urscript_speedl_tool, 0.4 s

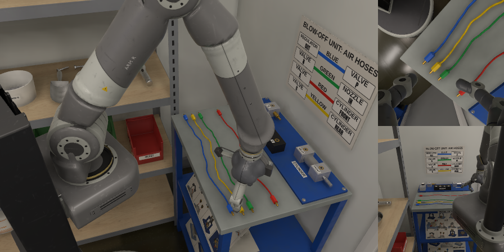R 177 786 632, 4 100 7, 51 -8 86, 72, tips 0 -58 176, 30 124 157, 0 38 167, -30 124 157. Base. Camera 870, 1 64 77, 100 -1 0

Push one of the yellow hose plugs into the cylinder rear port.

speedl(in_tool([0.006, -0.019, 0.104, -0.01, 0.00, 0.28]), a=5)
rq_move(183)
set_thumb([0.000, 0.032, -0.030])
set_index([0.000, 0.000, 0.000])
set_middle([0.000, -0.021, 0.000])
set_ring([0.000, 0.000, 0.000])
set_base([0.000, 0.000, 0.000])
